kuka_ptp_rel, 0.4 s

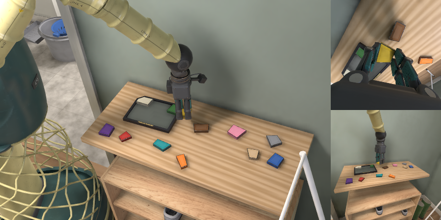R joints 140 -4 15 103 -12 -38 23, 732 -58 81, 0 0 -100, 2 -100 0, 40. Torso joints 630. Base. Camera 840 -1040 1076, -12 70 -71, 99 8 -10

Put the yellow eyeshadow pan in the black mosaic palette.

PTP_REL {A1 2.74, A2 -6.33, A3 1.91, A4 5.24, A5 7.16, A6 4.36, A7 11.48}
GRIP(35.9)
